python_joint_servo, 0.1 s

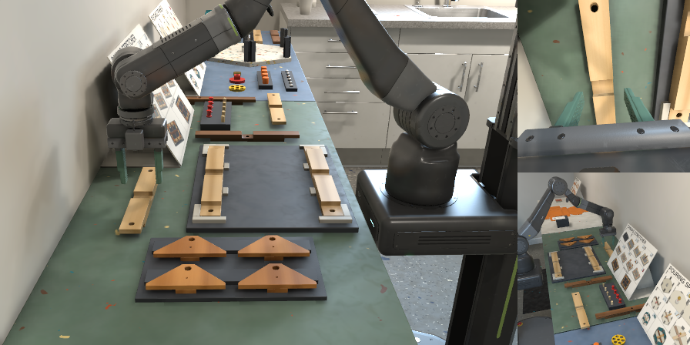R joints -10 50 68 0 62 101, 658 38 910, -1 0 -100, -100 2 1, 60. Torso joints 455. Base. Camera 477 1069 1396, -5 -91 -42, -100 5 2
arm.servo_j([-0.173, 0.880, 1.179, -0.002, 1.087, 1.765])
arm.gripper.move(0.060)
torso.move(0.455)
base.move(0.000, 0.000, 0.000)

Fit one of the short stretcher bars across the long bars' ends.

arm.servo_j([-0.174, 0.885, 1.175, -0.001, 1.080, 1.766])
